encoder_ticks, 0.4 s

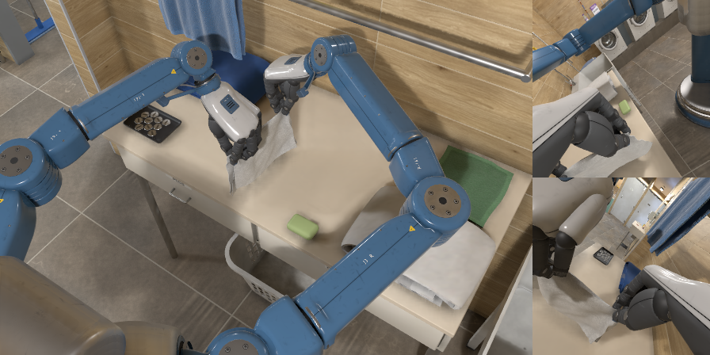R joints 93 65 -81 84 107 -64 -27, 807 -458 1069, 6 5 -100, 73 67 8, 0, tips 22 58 178, 31 77 179, 6 73 178, -18 70 173, -39 73 155. L joints 101 -12 -91 49 -47 86 105, 661 -303 1069, 4 5 -100, 72 69 6, 0, tips 20 -55 177, 31 -72 179, 5 -72 178, -18 -70 173, -39 -73 155. Torso joints 302. Camera -199 -312 2051, 62 -5 -79, -16 -98 -7
3108,2792,1129,2998,3270,1319,1744,0,22,58,178,31,77,179,6,73,178,-18,70,173,-39,73,155,3200,1911,1010,2608,1510,3022,3244,0,20,-55,177,31,-72,179,5,-72,178,-18,-70,173,-39,-73,155,302

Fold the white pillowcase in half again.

3107,2792,1130,2998,3271,1321,1743,0,24,91,164,28,57,171,6,65,174,-18,71,173,-39,73,155,3200,1911,1010,2608,1509,3022,3244,0,24,-86,165,28,-54,171,6,-64,174,-18,-71,173,-39,-73,155,302
